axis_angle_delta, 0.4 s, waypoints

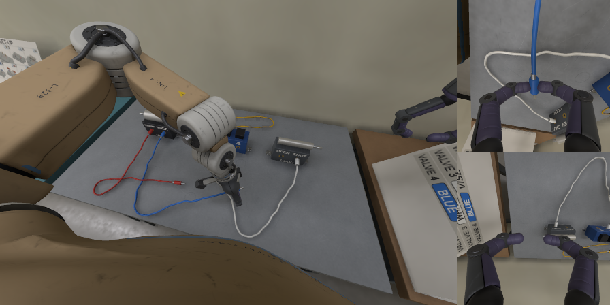R 380 -299 329, 1 0 -100, 0 100 0, 30, tips 0 -24 130, 0 23 130. L 278 41 88, 11 -21 -97, 87 49 -1, 8, tips 0 13 129, 0 -11 129. Base. Head 14 54. Camera 88 17 566, 57 15 -81, 25 -97 0

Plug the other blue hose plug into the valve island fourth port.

right position: 0.0 -0.1 0.0; thumb: 0.0 -0.1 0.0; index: 0.0 0.0 0.0
left position: 7.7 -0.9 -1.1; rotation: 0.06 0.06 1.00 37.1; gripper: 0.0; thumb: 0.0 -1.5 -1.0; index: 0.0 2.5 -1.9
base: 0.0 0.0 0.0
